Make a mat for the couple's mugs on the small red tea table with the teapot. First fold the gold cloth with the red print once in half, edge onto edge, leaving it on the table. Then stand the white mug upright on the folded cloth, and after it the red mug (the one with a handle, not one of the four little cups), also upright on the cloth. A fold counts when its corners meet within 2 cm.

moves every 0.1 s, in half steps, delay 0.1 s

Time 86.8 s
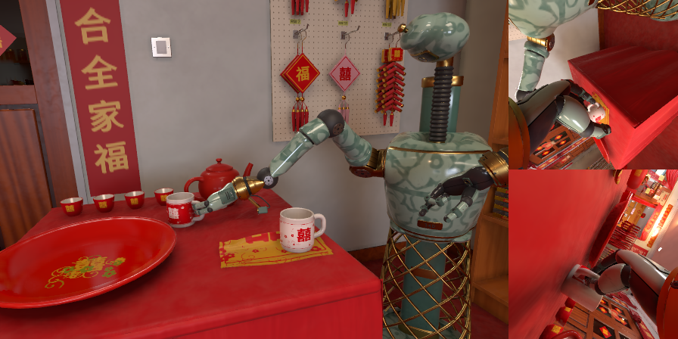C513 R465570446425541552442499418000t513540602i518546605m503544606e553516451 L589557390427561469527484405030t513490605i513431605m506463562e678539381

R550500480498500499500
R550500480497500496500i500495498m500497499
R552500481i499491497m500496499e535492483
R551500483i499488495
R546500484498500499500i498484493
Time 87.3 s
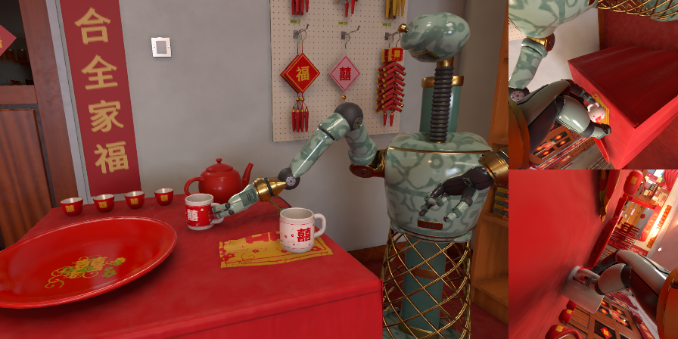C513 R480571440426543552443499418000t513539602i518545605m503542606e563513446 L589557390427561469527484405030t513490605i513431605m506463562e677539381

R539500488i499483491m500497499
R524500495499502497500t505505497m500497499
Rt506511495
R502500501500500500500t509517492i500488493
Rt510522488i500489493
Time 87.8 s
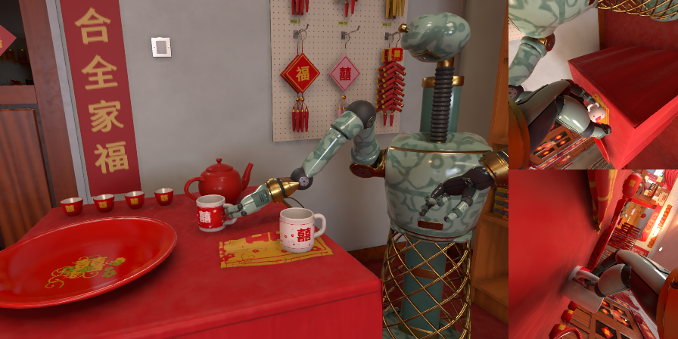C513 R486571437426544552442499418000t512536603i516541603m503540606e569511443 L589557390427561469527484405030t513490605i513431605m506463562e677539381

Rt511525487i501491495
Ri502495498m501496499
Rt510522488i500496499
R501500503t509517490i497492497
Rt508514491i497485494
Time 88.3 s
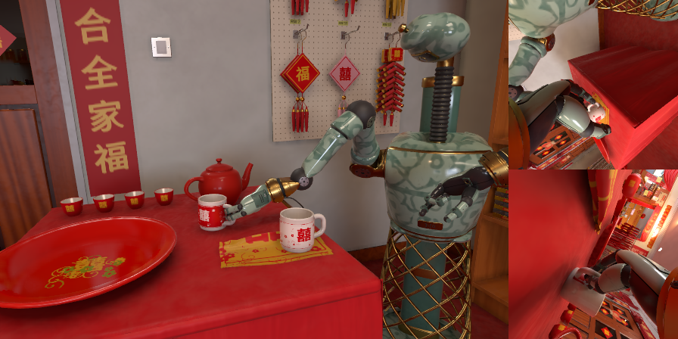C513 R486571437426544551442499418000t515545600i519549606m504539606e569511443 L589557390427561469527484405030t513490605i513431605m506463562e677539381

R501500503i498483492m500497499
Rt508516489
Ri498483492
hold
Rt504509496i498496499m500499500
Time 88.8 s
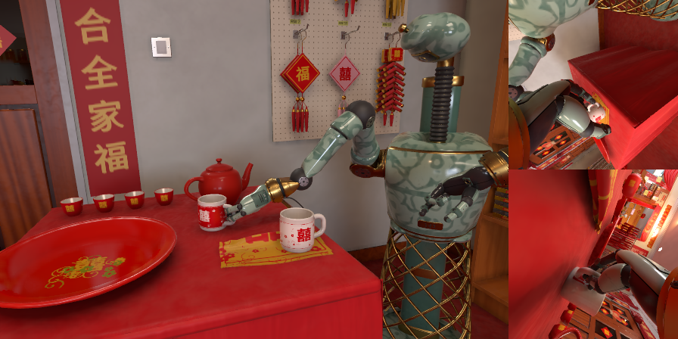C513 R486571437426544552442499418000t515545600i522546604m504538606e569512444 L589557390427561469527484405030t513490605i513431605m506463562e677539381

Rt500499500i502500500m501500500
Rt501497500i502502501m500502500
Rt500496500i502503500m500503500
Rt500495500i502503500m500504500
Rt499489502i501507500m500513500
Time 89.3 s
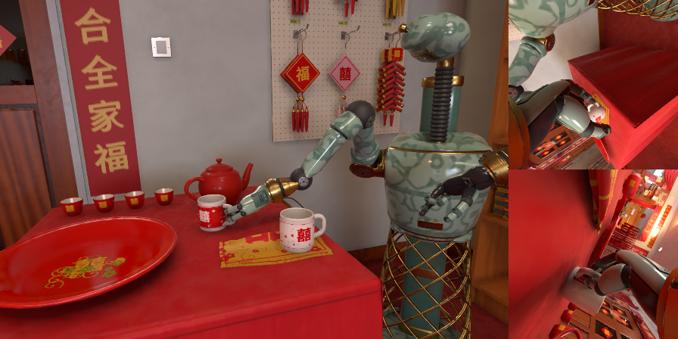C513 R486571437426544552442499418000t515542600i523549605m504540606e569512444 L589557390427561469527484405030t513490605i513431605m506463562e677539381

Rt498478504i499516500m500525501
Rt499471505i498523500m500533499
R499500502t499468503i497526500m500535496
Rt500471501i497522500m500530497
Rt499470495i496527493m500525496
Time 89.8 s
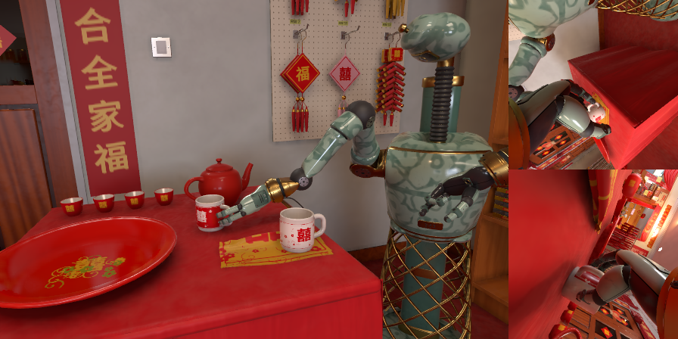C513 R486571437426544552442499418055t513509605i522576606m504577604e569512443 L589557390427561469527484405030t513490605i513431605m506463562e677539381

Rt500477494m500516497
Ri497511494
Rt500493497i499503498
hold
hold
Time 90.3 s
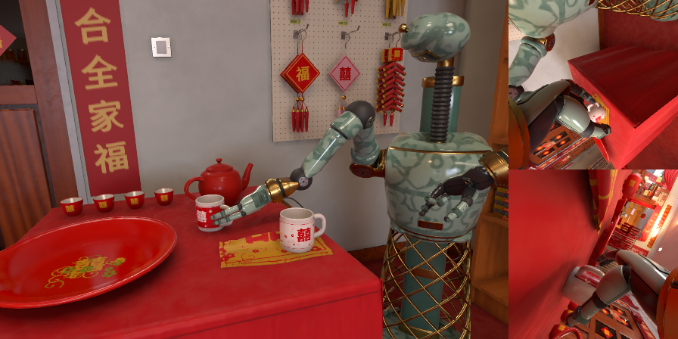C513 R486571437426544552442499418081t513482599i518597599m504598601e569512444 L589557390427561469527484405030t513490605i513431605m506463562e677539381

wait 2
R498496503497498494500
R495492504492498486500
R490490506487498481500
R487488507484496475500
R484486507482496471500
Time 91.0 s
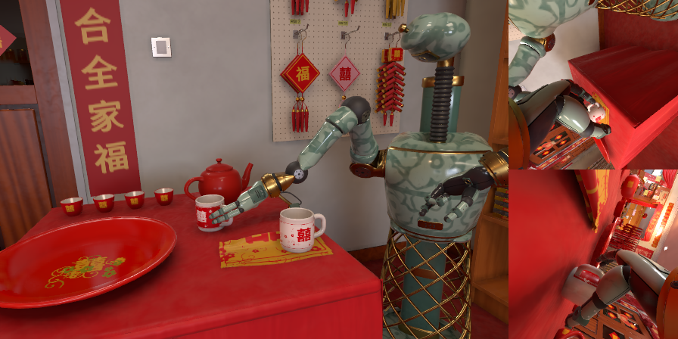C513 R485570437430553548443500418081t513481599i518597599m504598601e567508448 L589557390427561469527484405030t513490605i513431605m506463562e677539381

R482486508482496471500
R483488509482496471500
R484490507482496471500
R484494507483496472500
R483498509485496473500
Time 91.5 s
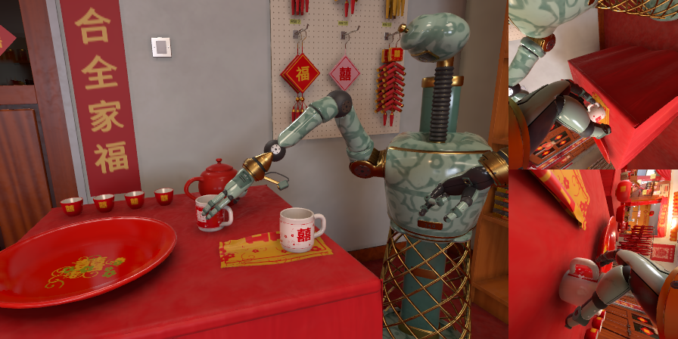C513 R480568439447578534447501415081t513481599i518597599m504598601e559505460 L589557390427561469527484405030t513490605i513431605m506463562e677539381

R484500507484496475500
R486502508483498477500
R485504510483498477500
R486504508485496478500
R489502508487496481500
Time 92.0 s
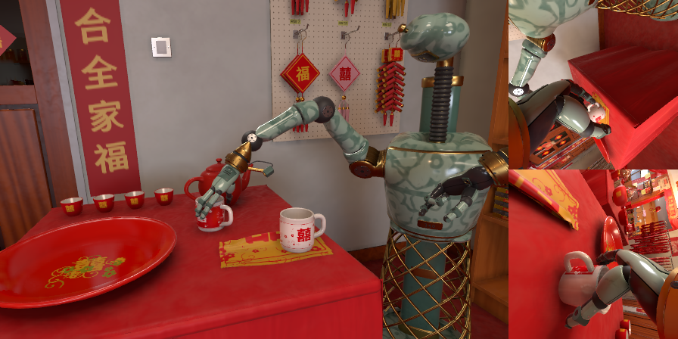C513 R476569440467592520449500414081t513481599i518597599m504598601e550509467 L589557390427561469527484405030t513490605i513431605m506463562e677539381

R493502505492498486500
R498500503
R502498501498500499500
hold
hold
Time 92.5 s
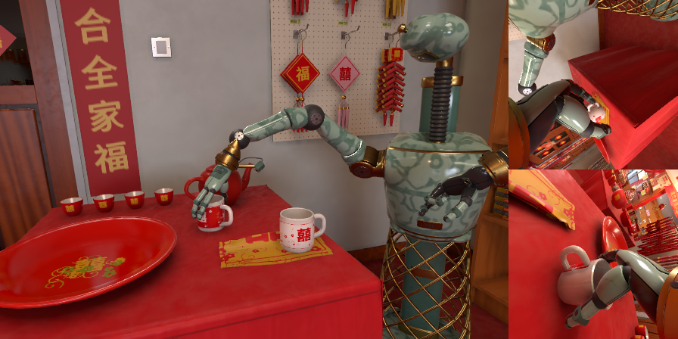C513 R474569441477597513451500413081t513481599i518597599m504598601e545514470 L589557390427561469527484405030t513490605i513431605m506463562e678539381

R503500502
hold
Rt500506503i500496503m500495503
hold
Rt500507503i500494503m500495503
Rt500507503i500492504m500495503
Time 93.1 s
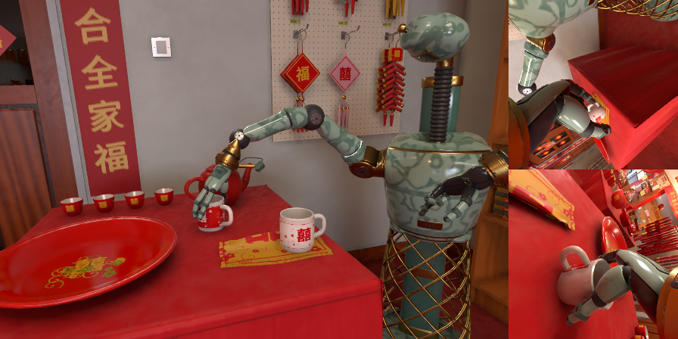C513 R474569441477597513451500413081t513486602i518594602m504594603e545513470 L589557390427561469527484405030t513490605i513431605m506463562e678539381

Rt500503501m500495502
Rt499500500m500495501
Rt500499499i500501499m500495500
Rt500499500m500495500
Rm500495500
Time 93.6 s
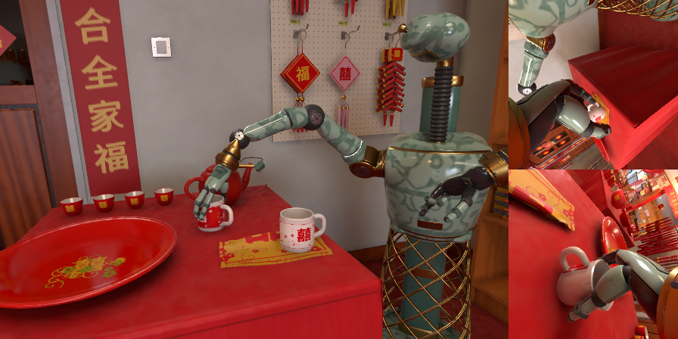C513 R474569441477597513451500413081t513488602i518589604m504587605e545514470 L589557390427561469527484405030t513490605i513431605m506463562e678539381

Ri500502499m500495500
Ri500502499m500495500
Rm500495500
Rm500495500
Rt500510503i499497501m500498500
Rt500525505i499487504m500493500
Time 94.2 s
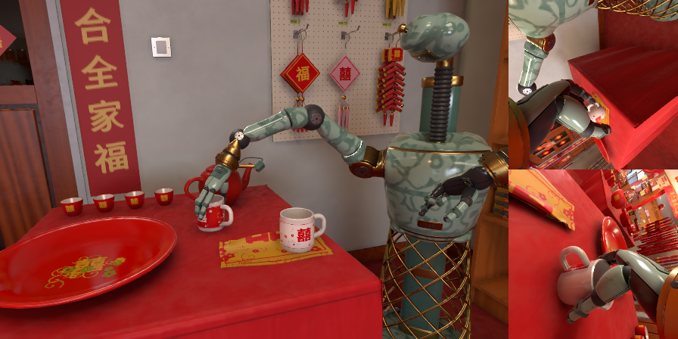C513 R474569441477597513451500413081t513487602i518592602m504580605e545514470 L589557390427561469527484405030t513490605i513431605m506463562e677539381

Rt501539503i499478504m500488499
Rt501538501i499478503m500483499
Rt501536497i499480502m500475496
Ri499479503
hold
Rt500533497
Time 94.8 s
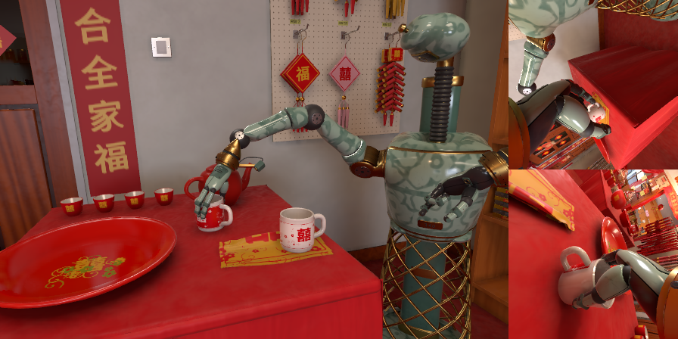C513 R474569441477597512451499413065t514502606i517581606m503580605e545514470 L589557390427561469527484405030t513490605i513431605m506463562e677539381

R504490500
R507472499
R515452485t501536497i500482501m501480496
R527436469
R539442451
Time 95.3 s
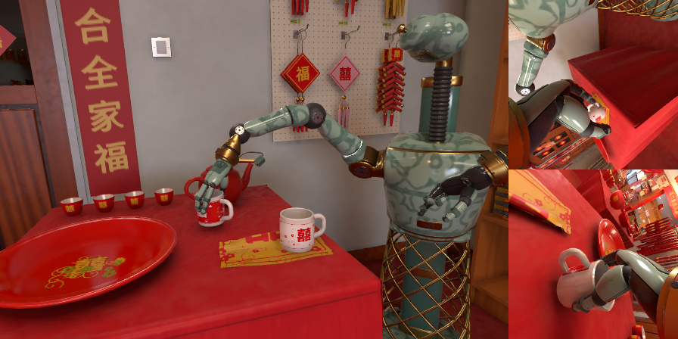C513 R475564440477597512451500413065t512499605i518578607m503577606e546512469 L589557390427561469527484405030t513490605i513431605m506463562e677539381

R550466436t502537497i499485501e535488451
R555486426
R557494422
R557498422
R556498424
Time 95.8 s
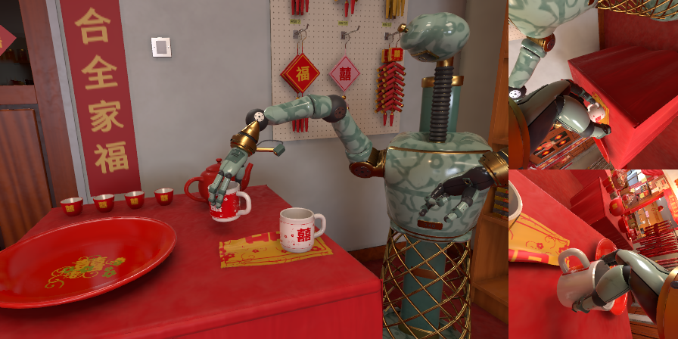C513 R487556421477596513451500413065t512500605i518577607m504577606e557507457 L589557390427561469527484405030t513490605i513431605m506463562e678539381

R553508431
R547524441
R532538459
R519546479
R508542493
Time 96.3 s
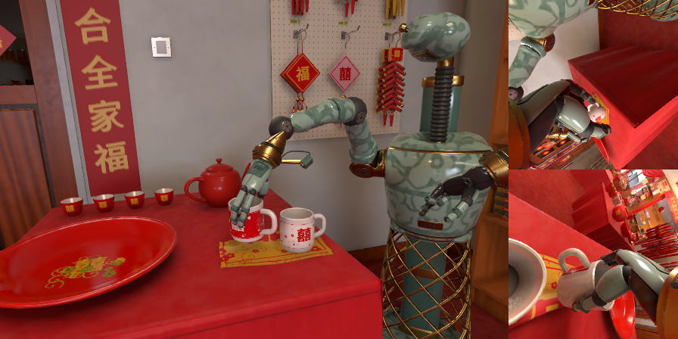C513 R499561404477596513451500413065t512500605i518577607m504577606e566510447 L589557390427561469527484405030t513490605i513431605m506463562e678539381

R503528502
R503516504
hold
hold
Rt503537498i498485502m500480497
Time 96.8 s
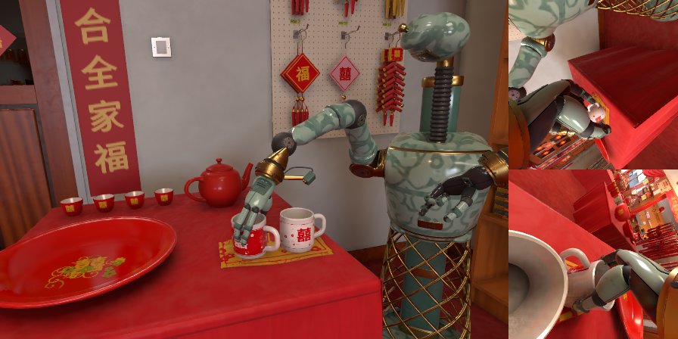C513 R500568403477596513451500413065t512500605i518577607m504577606e565511446 L589557390427561469527484405030t513490605i513431605m506463562e678539381

hold
R503500502t501519501i499491501m500490499
Rt500501500i501495500m500501500
Rt500500501i501495501m500503500
Rt500501501i500497501m500505500
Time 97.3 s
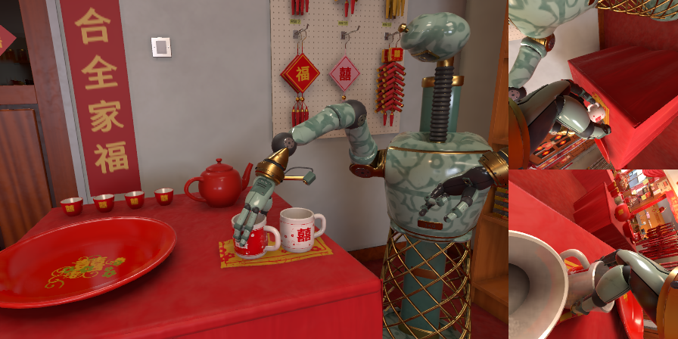C513 R500568402477596513451500413071t512495604i518583606m503576606e565511446 L589557390427561469527484405030t513490605i513431605m506463562e678539381

Rt500501501i500502500m500505500
R501500503t500499500i499507498m500511500
Ri499509496m500510499
Rt501499500i499509496
Rt501499500i499508496
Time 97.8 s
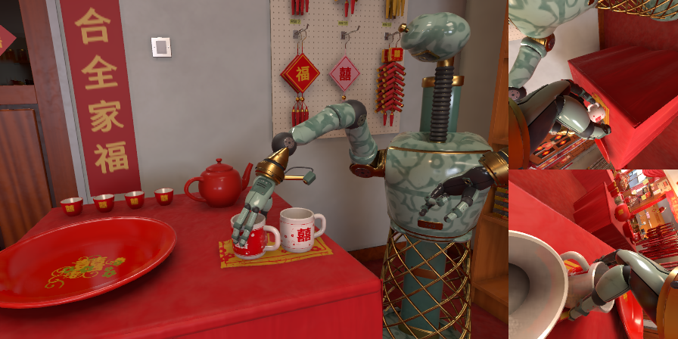C513 R500568403477596513451500413081t512490603i518587605m503587606e565511446 L589557390427561469527484405030t513490605i513431605m506463562e677539381

Rt501499500i499507496
Ri500504497
Rt500499500i501500500
Ri501498501
R502488501
R502468501
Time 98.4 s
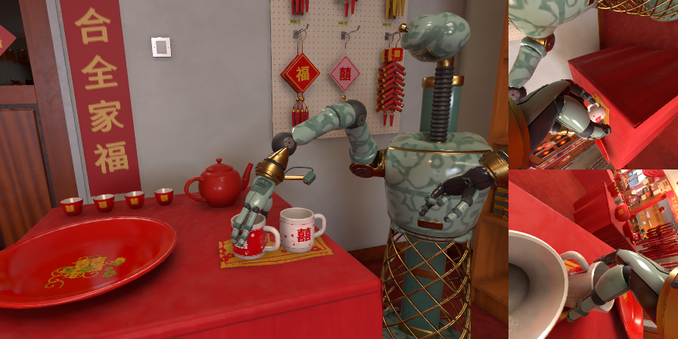C513 R500568403477596513451500413081t513488603i518590604m503590605e565511446 L589557390427561469527484405030t513490605i513431605m506463562e677539381

R503448504
R503434504t499501500
R508426507
R515422513
R526420524e520484509
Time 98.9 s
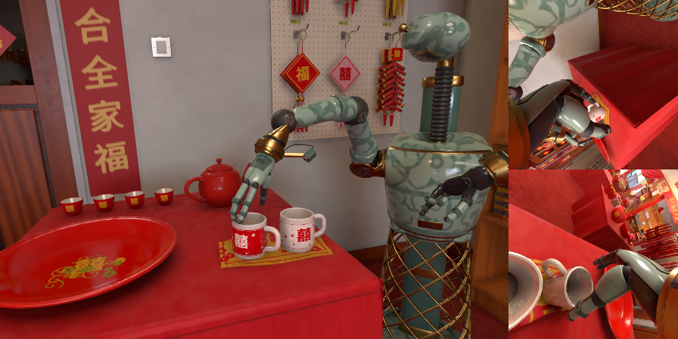C513 R500556403477597513451500413081t513488603i518590604m503590605e566508448 L589557390427561469527484405030t513490605i513431605m506463562e677539381

R536422534
R538434535
R532450529
R520470518
hold
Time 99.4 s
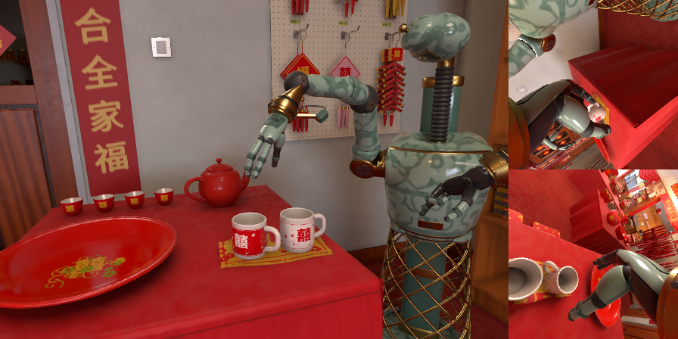C513 R509535410477596512451499413081t512489603i518590604m503590605e574502453 L589557390427560469527484405030t513490605i513431605m506463562e677539381

R501500503
hold
hold
hold
hold
